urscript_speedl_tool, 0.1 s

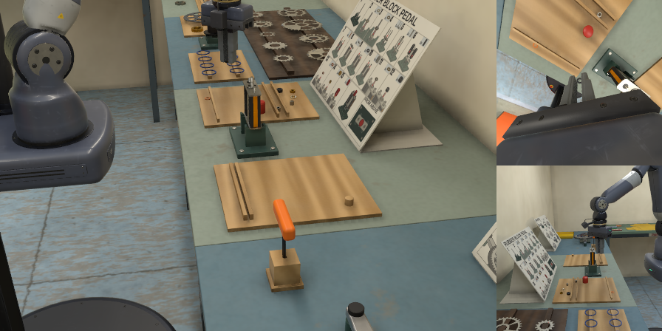R -54 444 1359, 0 100 1, 86 1 -51, 11. Base. Camera 1456, -1 47 88, 100 2 0

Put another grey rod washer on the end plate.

speedl(in_tool([-0.100, 0.093, -0.048, 0.00, 0.01, -0.69]), a=5)
rq_move(233)
set_base([0.000, 0.000, 0.00])
